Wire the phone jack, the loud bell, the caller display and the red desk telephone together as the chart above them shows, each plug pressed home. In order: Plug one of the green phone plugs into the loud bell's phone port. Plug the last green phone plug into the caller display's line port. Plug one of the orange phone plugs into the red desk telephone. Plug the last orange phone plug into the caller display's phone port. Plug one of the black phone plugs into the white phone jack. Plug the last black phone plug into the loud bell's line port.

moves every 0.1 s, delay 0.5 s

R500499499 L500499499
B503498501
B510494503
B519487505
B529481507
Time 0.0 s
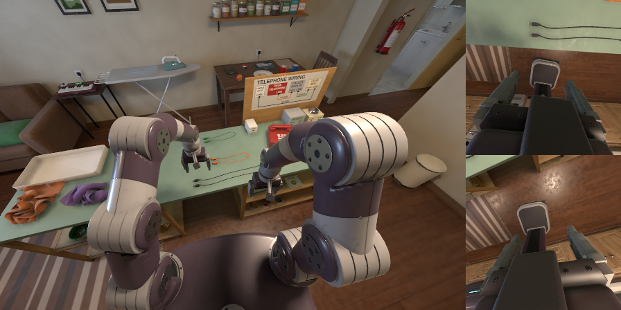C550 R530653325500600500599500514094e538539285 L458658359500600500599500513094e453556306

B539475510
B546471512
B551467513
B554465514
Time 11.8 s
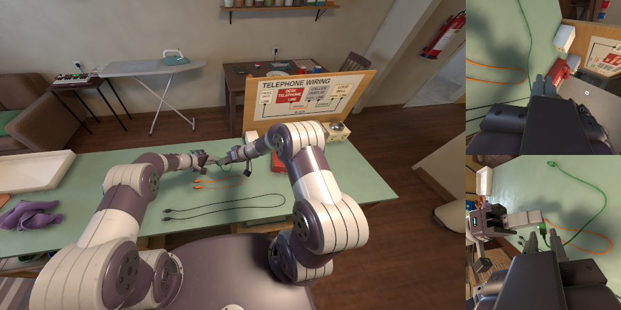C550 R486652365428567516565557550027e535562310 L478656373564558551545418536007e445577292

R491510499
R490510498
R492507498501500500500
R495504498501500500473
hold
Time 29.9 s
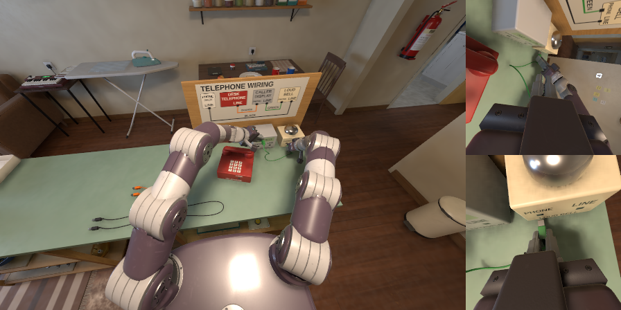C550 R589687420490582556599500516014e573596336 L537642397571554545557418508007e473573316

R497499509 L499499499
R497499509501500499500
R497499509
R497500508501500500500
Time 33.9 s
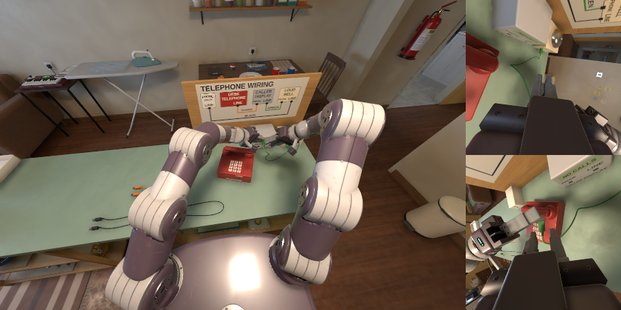C550 R543637384443575535581557511027e558551312 L537642396572554544557418508007e473573316

R486511502496506500500
R487511503497505499500
R491509502498503499500
R494505500499501500473
R497502500
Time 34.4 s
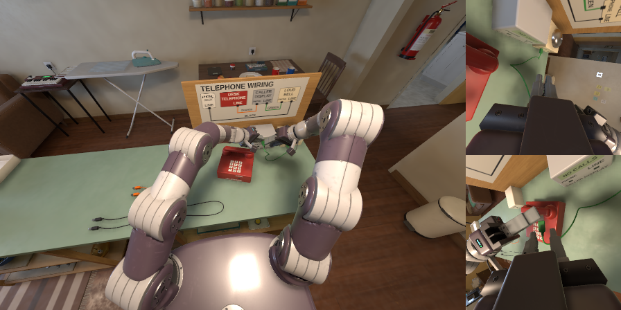C550 R541638384444575535581557509027e558551312 L537642396572554544557418508007e473573316

hold
hold
hold
hold
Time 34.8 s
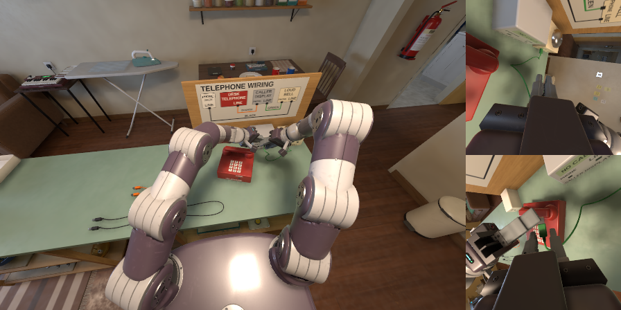C550 R537643385446577535582557501026e555552314 L537642396572554544557418508007e473573316

hold
hold
L500498498500501500515
hold
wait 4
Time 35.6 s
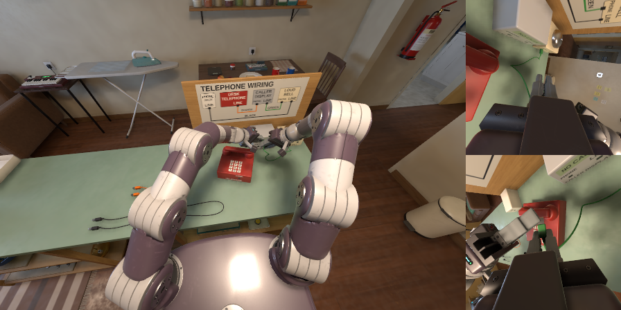C550 R537643385446577535582557501014e555553315 L536642396572554544557418508007e473573316

L498499499
L495496498
R500500499 L491493497
R504503504501500497500 L484489495500499501500
R509508510501499493500 L476489493501498503500
R517516520502498486500 L465493492505496509500
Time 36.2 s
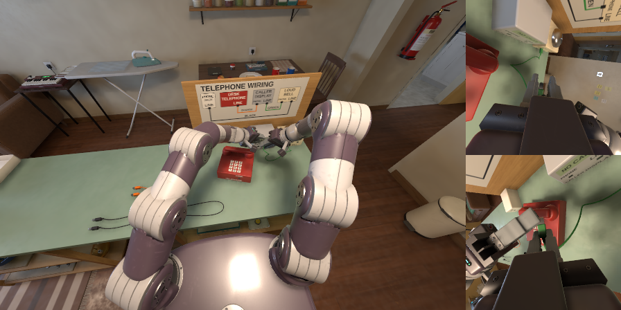C550 R537643385446577535582557501014e555553315 L537642396572554544557418507022e473573316

R525524529503498481500 L456501492508494516500
R529528535505497477500 L449508491512492522500
R530528537506497476500 L446511491515492525500
R525522531505497480500 L452511491514494522500
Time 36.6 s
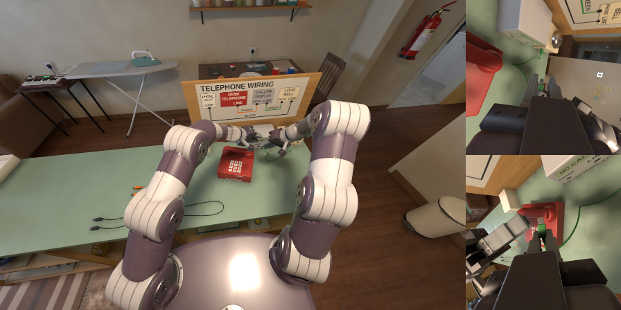C550 R538645387448578535583555502014e555553315 L532639395571555545558419508022e471570315

R518516522504498485500 L462508492512496518500
R515513518504498488500 L467506493511496516500
R513510515504499489500 L470505494510497514500
R509506510503499492500 L475505494509498511500
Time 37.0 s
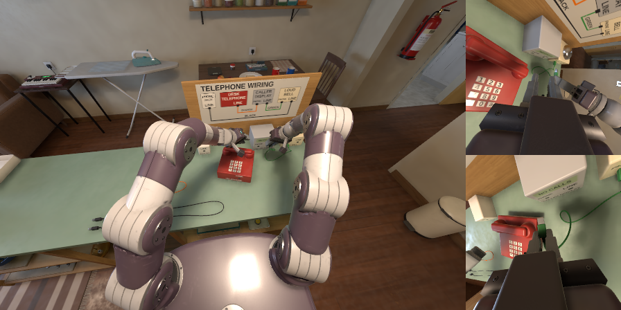C550 R549655399469588536595530508014e555561323 L513640392552562559575434503022e466561307

R504503505e499504503 L480504495508499509500e491531475
R503502503501500497500e500503503 L483503496507500508500e493522483
R503502503 L483503497507500508500e495511490
R502502503500499497500 L482503497508499508500
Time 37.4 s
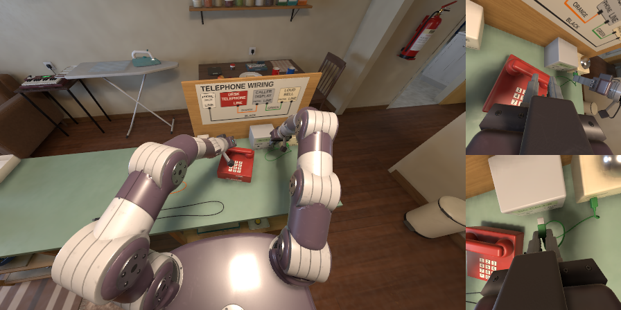C550 R557663409486591540599510512014e555569330 L498643389532561573589455498022e462565296

R503501502501499497500 L481504497508499508500
R502501502 L473504496510500510500
L458507493515501515500
Re500503501 L446510489514500517500e489493507
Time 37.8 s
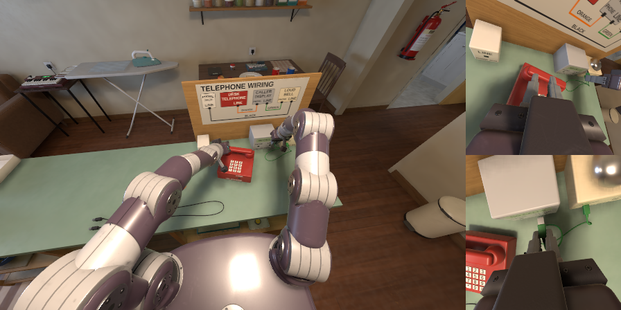C550 R560665412492591541599503513014e555572333 L490645388525556579594467494022e458577285

Re500503500 L441513485504497514500e487485511
Re500503500 L439514483492493509500e485478513
Re500502500 L437516482483489505500e484472514
L437517481477486501500
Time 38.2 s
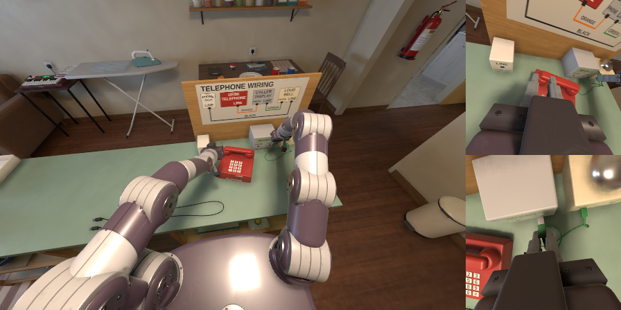C550 R561666414494591542599501514014e554573333 L480647387518547587598481490022e457578283

L438518481475485499500
L440518481475485498500
L442516481476485497500
L444514481477485495500
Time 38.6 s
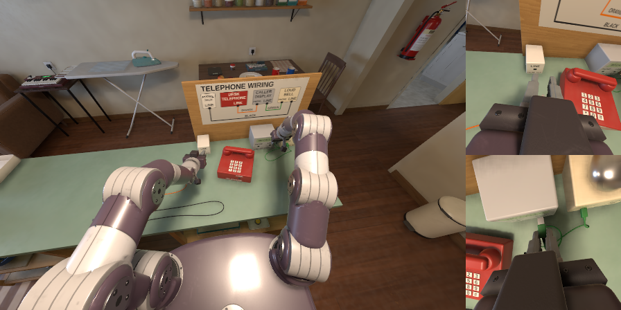C550 R561666414494591542599500514014e555574333 L455653381505549587600499495022e451572286

L442513481479483495500
L441514481481478494500
L446513483484473494500
L453512485487470494500
